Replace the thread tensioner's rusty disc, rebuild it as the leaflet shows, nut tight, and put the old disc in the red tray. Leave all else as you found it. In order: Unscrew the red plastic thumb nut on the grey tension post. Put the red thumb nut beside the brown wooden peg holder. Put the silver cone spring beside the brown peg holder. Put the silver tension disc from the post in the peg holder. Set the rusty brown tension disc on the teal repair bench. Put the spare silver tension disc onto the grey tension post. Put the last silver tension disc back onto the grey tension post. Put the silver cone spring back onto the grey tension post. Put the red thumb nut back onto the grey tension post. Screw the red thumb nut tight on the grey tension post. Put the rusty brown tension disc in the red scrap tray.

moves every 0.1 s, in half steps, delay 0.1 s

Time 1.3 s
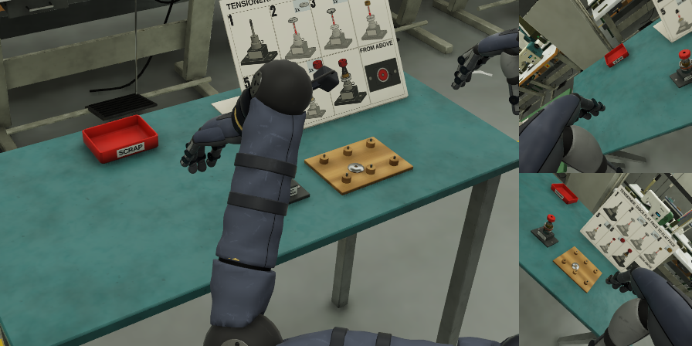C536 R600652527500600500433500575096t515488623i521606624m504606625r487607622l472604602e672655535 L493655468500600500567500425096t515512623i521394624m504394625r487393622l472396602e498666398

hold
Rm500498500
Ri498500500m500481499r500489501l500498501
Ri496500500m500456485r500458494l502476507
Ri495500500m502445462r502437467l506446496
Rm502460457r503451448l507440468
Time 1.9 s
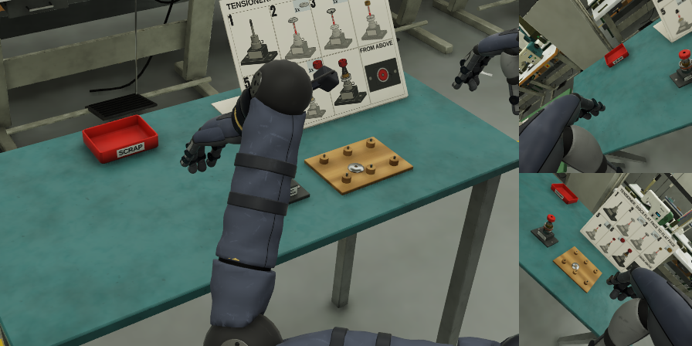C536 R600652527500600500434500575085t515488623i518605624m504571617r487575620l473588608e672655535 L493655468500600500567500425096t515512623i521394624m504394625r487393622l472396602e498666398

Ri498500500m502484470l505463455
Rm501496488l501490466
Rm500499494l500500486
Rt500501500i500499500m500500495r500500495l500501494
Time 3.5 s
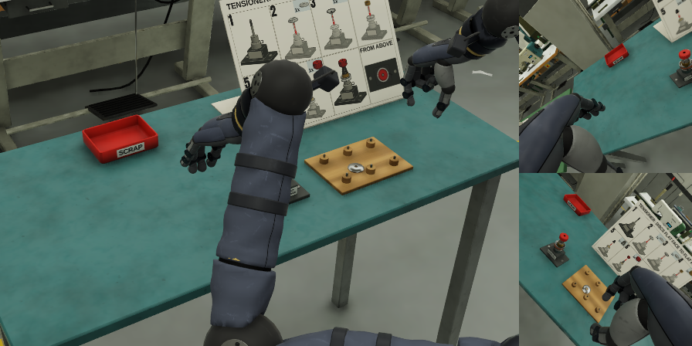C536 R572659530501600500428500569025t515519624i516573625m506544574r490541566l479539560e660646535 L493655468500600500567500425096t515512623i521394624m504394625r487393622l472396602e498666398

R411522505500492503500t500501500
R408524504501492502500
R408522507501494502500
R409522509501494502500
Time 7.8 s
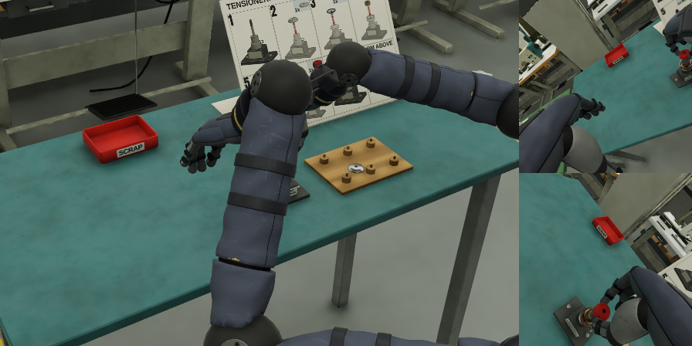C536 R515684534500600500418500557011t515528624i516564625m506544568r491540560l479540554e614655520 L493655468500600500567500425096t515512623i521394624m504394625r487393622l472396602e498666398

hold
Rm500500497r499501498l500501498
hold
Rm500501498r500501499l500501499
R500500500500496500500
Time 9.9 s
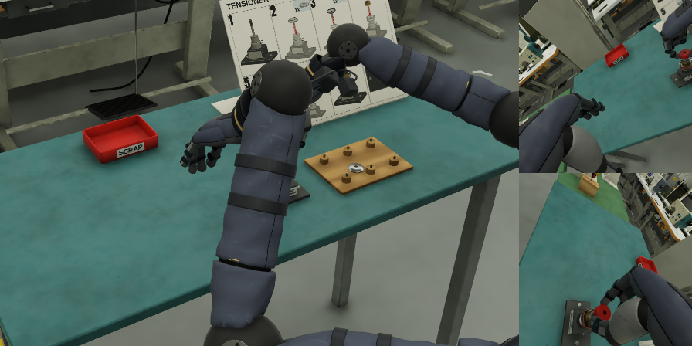C536 R515684533500600500400500490010t520529624i515562625m506545563r490543555l478542551e612658519 L493655468500600500567500425096t515512623i521394624m504394625r487393622l472396602e498666398

R500500500t494509497i502490497
Rt498503499i501497499
R501500504t501499500i500501500
Rt501498500i499503500
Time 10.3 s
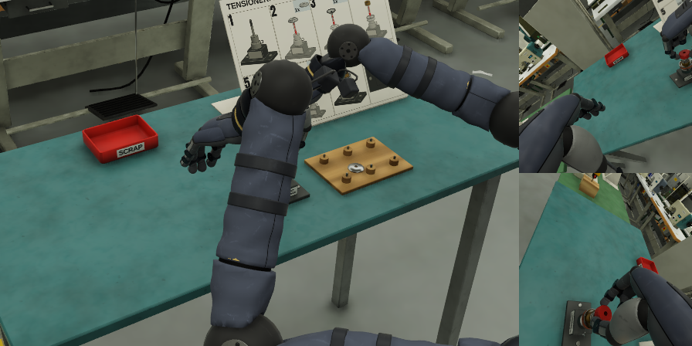C536 R515684532500600500401500490011t519528624i516562625m506545563r490543555l478542551e612659519 L493655468500600500567500425096t515512623i521394624m504394625r487393622l472396602e498666398

Rt500497500i499504500
Rt499497500
Ri500502500
Rt498500500i500503500m500500503r500499502l500499501
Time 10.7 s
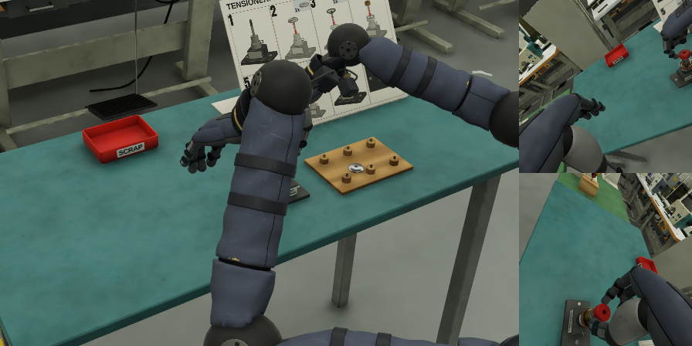C536 R515684533500600500400500490016t520525624i515566625m506545563r490543555l478542551e612659519 L493655468500600500566500425096t515512623i521394624m504394625r487393622l472396602e498666398

Rt497500500m500499506r500498506l501498505
Rt497500500m500497506r500499504l500498504
Rt497500500m500499506r500499507l501498506
Rm500501504
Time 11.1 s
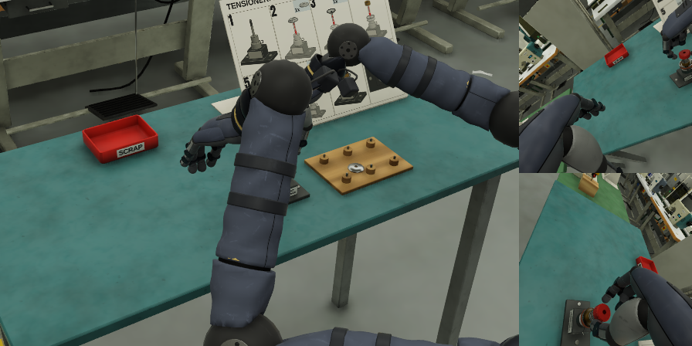C536 R515684533500600500400500490017t517525624i515569625m507543569r490541560l478540555e612658519 L493655468500600500566500425096t515512623i521394624m504394625r487393622l472396602e498666398

Rm500501504r500499505l501500504
R500500500500504500500l500500502
R502500499500526500500
R503500500500548500500
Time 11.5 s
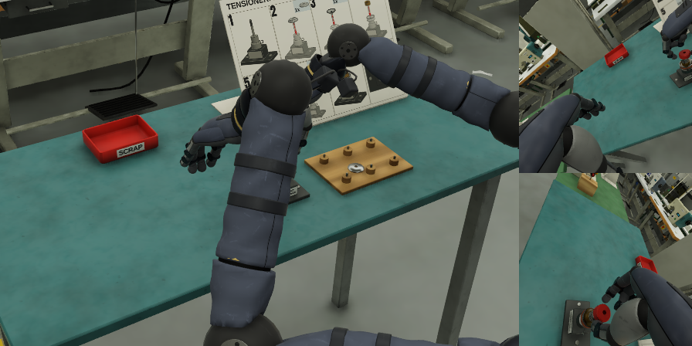C536 R515684533500600500400500494017t515524624i515569625m507544573r490540566l479539559e612659519 L493655468500600500567500425096t515512623i521394624m504394625r487393622l472396602e498666398

R503500500500558500500
R503500497500562500500
R503500497500562500500
R502498499500560500500
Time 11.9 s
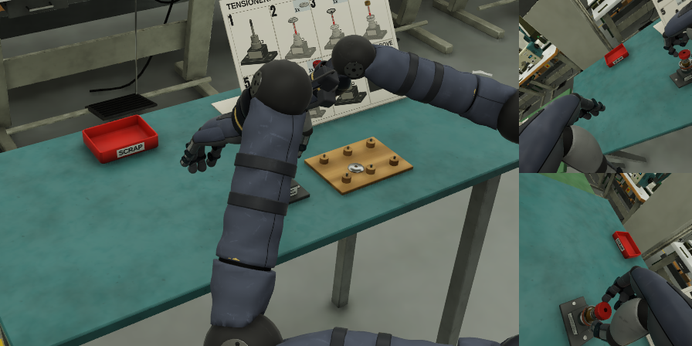C536 R516684533500600500407500537017t515524624i515569625m507544574r490540566l479539560e616658522 L493655468500600500567500425096t515512623i521394624m504394625r487393622l472396602e498666398

R502498499500560500500
R500500500500562500500
R500500500500558500500
R502500499500536500500
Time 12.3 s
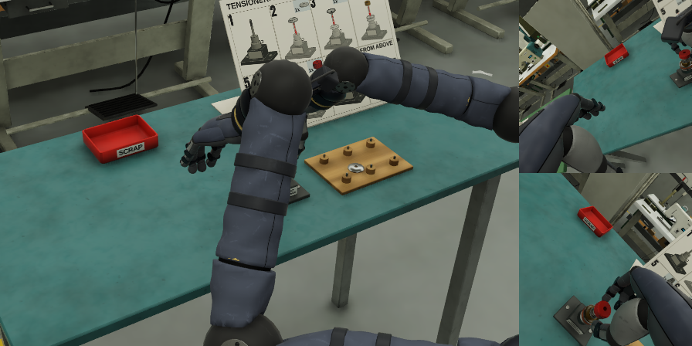C536 R516684533500600500434500575018t515524624i515570625m507544574r490540566l479539560e612656519 L493655468500600500567500425096t515512623i521394624m504394625r487393622l472396602e498666398

hold
hold
R501500502i500498500
hold
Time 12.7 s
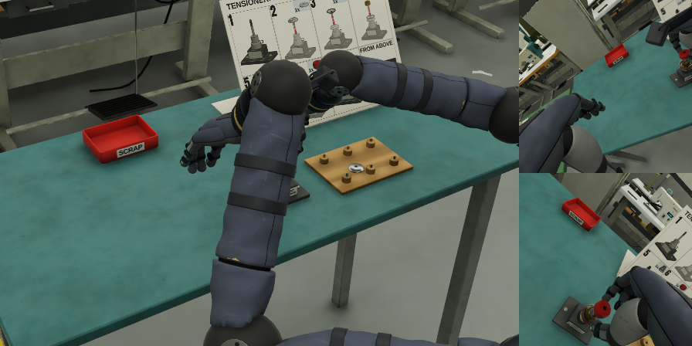C536 R516684533500600500442500581018t515524624i515570625m507544574r490540566l479539560e610655517 L493655468500600500567500425096t515512623i521394624m504394625r487393622l472396602e498666398

hold
hold
Rt500505500i500499500
hold
Rt500505500i500499500
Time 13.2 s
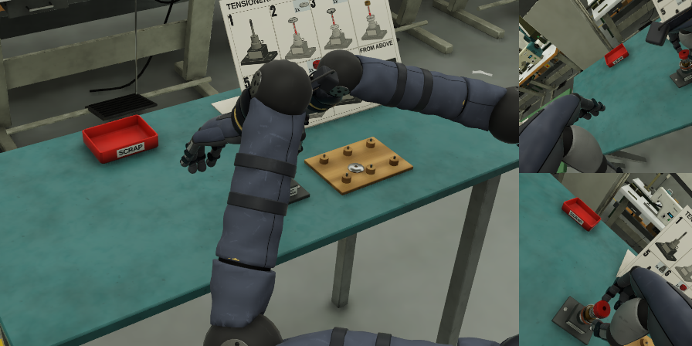C536 R516684533500600500441500581015t515527624i515570626m507544574r490540566l479539560e610655517 L493655468500600500567500425096t515512623i521394624m504394625r487393622l472396602e498666398

Rt500504500
Rt500504500
Rt500504500i500499500
R501500502t500503499i500495499
R501500502t500507498i501490498m500500498r500501498l500501498
Rt501512496i502486496m500500497r500500497l501500497
Rm500500497l501501497
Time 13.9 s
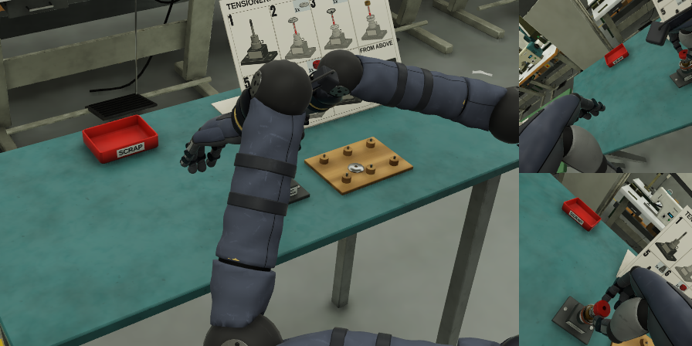C536 R516684533500600500441500581010t515532624i515568625m507544572r490540565l479539558e610655517 L493655468500600500567500425096t515512623i521394624m504394625r487393622l472396602e498666398

Rt501512496i502486497m500500497r500500497l501501497
Rm500500497r500500497
Rm500500497r500500497l500500498
Rm500500497r500500497l500500498
hold
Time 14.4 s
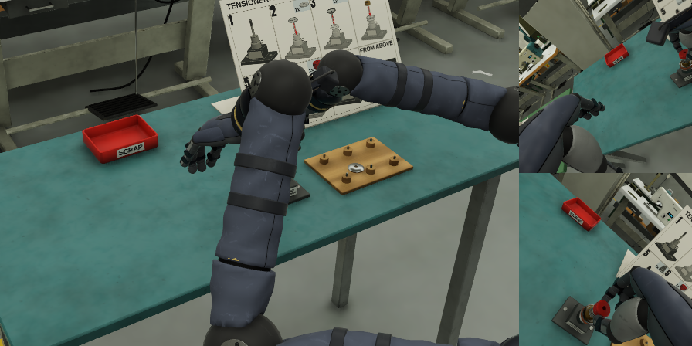C536 R516684533500600500441500581009t516532624i515568626m507544568r491540561l479540555e610655517 L493655468500600500567500425096t515512623i521394624m504394625r487393622l472396602e498666398

Rm500500497r500501497l500501498
hold
hold
Rm500501498r499501499l500501499
hold
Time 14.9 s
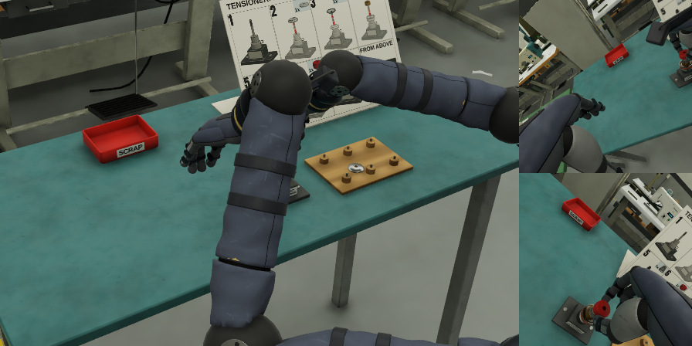C536 R516684533500600500441500581009t516532624i515568626m507545563r490541557l478542552e610655517 L493655468500600500567500425096t515512623i521394624m504394625r487393622l472396602e498666398

hold
R502498499500496500500r500501499
R502498499500486500500
R500500500500480500500
R500498500500480500500
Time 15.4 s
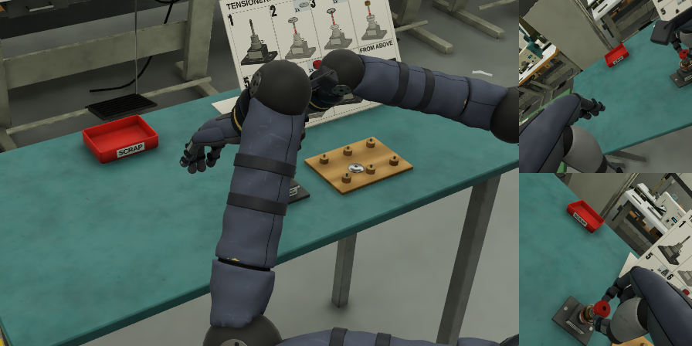C536 R516684533500600500436500577010t516532624i515568626m507545563r490542556l478542551e610656518 L493655468500600500567500425096t515512623i521394624m504394625r487393622l472396602e498666398

R500498500500478500500
R500500500500478500500
R500498497498478501500
R500498497498478501500
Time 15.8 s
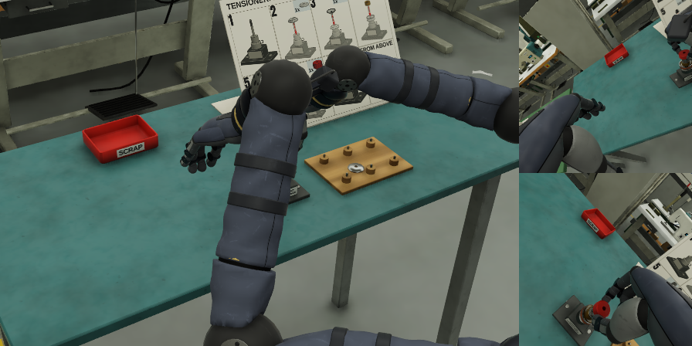C536 R516684533500600500425500566009t518532624i515567625m507545563r490542556l478542551e613657520 L493655468500600500566500425096t515512623i521394624m504394625r487393622l472396602e498666398

R500500500500478500500t497512496r500501500
R502498499500478500500
R500498497500478500500t495511496
R500500500500478500500
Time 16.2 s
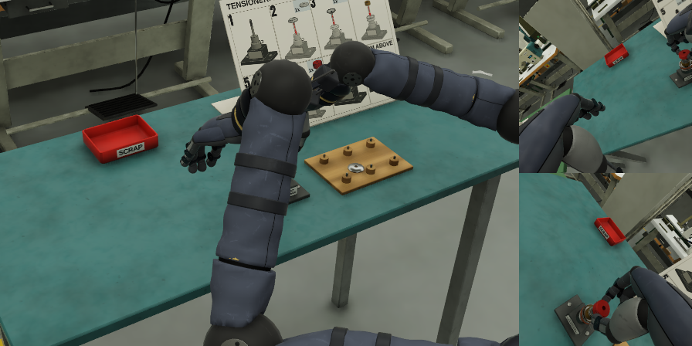C536 R516684533500600500415500553009t519532624i515568626m507545563r490543556l478542551e615658521 L493655468500600500566500425096t515512623i521394624m504394625r487393622l472396602e498666398

R500498500500478500500
R500498500500478500500
R500500500500478500500
R501498502500480500500
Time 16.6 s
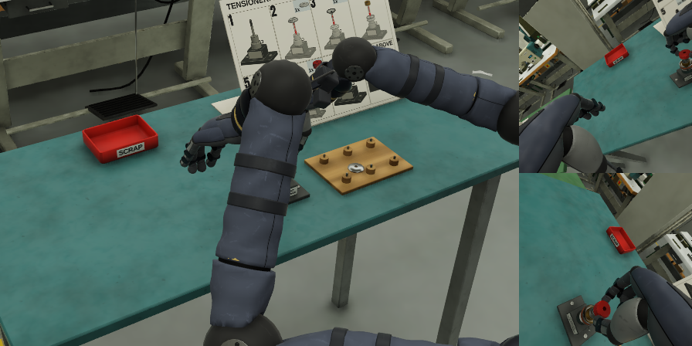C536 R516684533500600500407500538010t515531624i515567626m507545563r490543556l478542551e616659522 L493655468500600500567500425096t515512623i521394624m504394625r487393622l472396602e498666398

R501498502498480501500
R500500500500478500500
R500500500500478500500
R500498500499480498500
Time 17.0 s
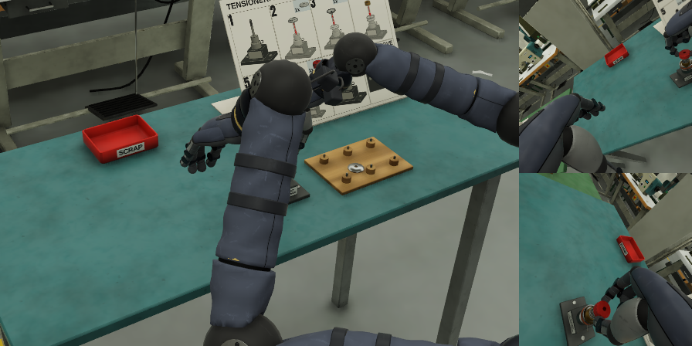C536 R516684533500600500402500522010t514531624i515567626m507545563r490543556l478542551e616660522 L493655468500600500567500425096t515512623i521394624m504394625r487393622l472396602e498666398

R500498500500480500500
R500498500500478500500
R501498502500478500500t501513497
R500500500500480500500
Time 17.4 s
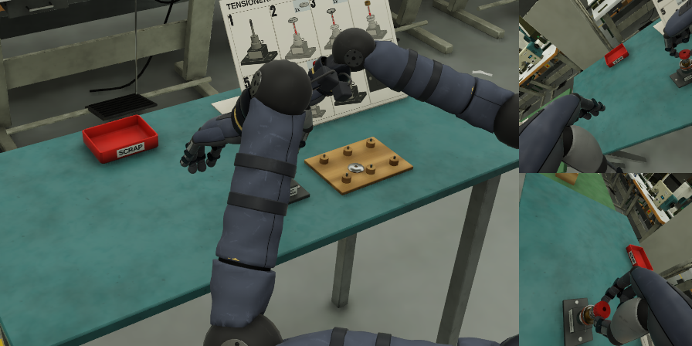C536 R516684534500600500400500506010t514531624i515567626m507545563r490543556l478542551e615660521 L493655468500600500567500425096t515512623i521394624m504394625r487393622l472396602e498666398

R500500500500484500500
hold
hold
hold
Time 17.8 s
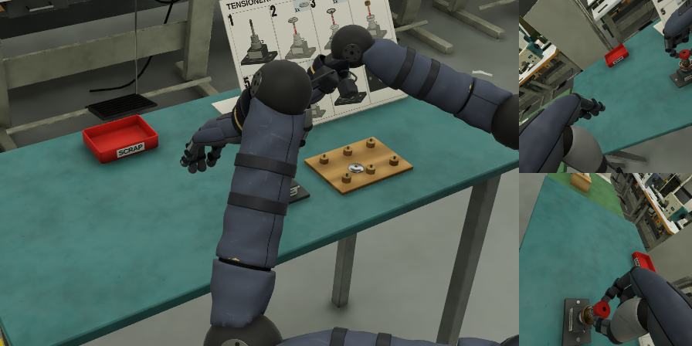C536 R516684534500600500400500497011t515531624i515567625m507545563r490543556l478542551e614660520 L493655468500600500567500425096t515512623i521394624m504394625r487393622l472396602e498666398

Rt500507498i501494498
Rt501500500i500499500
Rt500498500i500501500
Rt500497500i500503500
Rt499497500i500503500
Rt500498500
Rt500497500i500499500m500499504r500498503l500498502
Rm500499506r500497504l500499503
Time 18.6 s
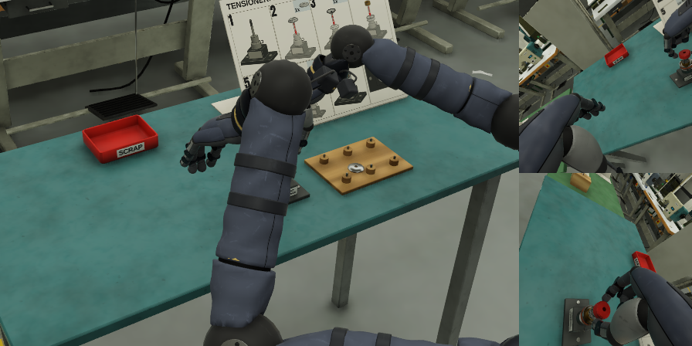C536 R516684534500600500400500497016t515527624i515571626m507545563r490543556l478542551e613660520 L493655468500600500567500425096t515512623i521394624m504394625r487393622l472396602e498666398

Rm500500506r500497504l501498506
Rm499500506r500499505
Rm499500505r500500504l500500503
Rm500499504r500501503l500500502
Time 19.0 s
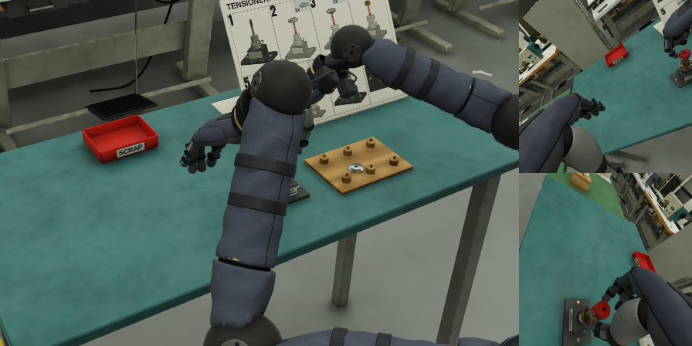C536 R516684534500600500400500497017t515525624i515569626m506544571r490540563l479539557e613660520 L493655468500600500567500425096t515512623i521394624m504394625r487393622l472396602e498666398

Rm500500502r500500502
Rm500500502r500500502
Rl500499501
hold
hold
R500498500
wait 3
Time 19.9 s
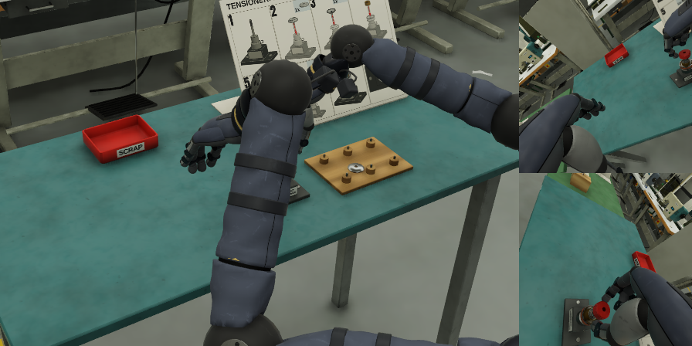C536 R516684534500600500400500497017t515525624i515569626m506543574r490540566l478539559e613660520 L493655468500600500567500425096t515512623i521394624m504394625r487393622l472396602e498666398

R500500500500510500500
R500500500500528500500
R502500499500542500500
R500500497500546500500
